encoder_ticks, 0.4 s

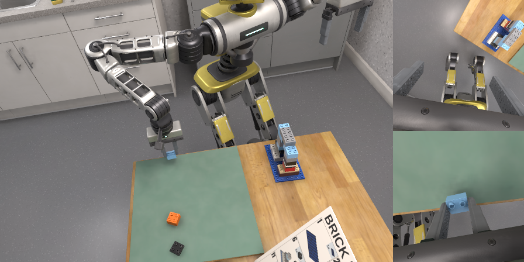R joints 76 116 -93 135 -97 74 38, 208 -424 65, 0 0 -100, -31 -95 0, 30. L joints 131 30 -91 93 -53 106 -117, 369 105 386, 0 0 -100, -9 -100 0, 110. Torso joints 324. Base. Camera 851 -563 823, -65 25 -72, 48 87 -13
2909,3367,986,3582,942,2891,2475,30,3535,2388,1012,3106,1447,3256,715,110,324,0,0,2048

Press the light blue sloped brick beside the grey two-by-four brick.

2963,3282,1125,3612,1042,3047,2307,0,3535,2389,1012,3106,1447,3256,715,110,324,0,0,2048
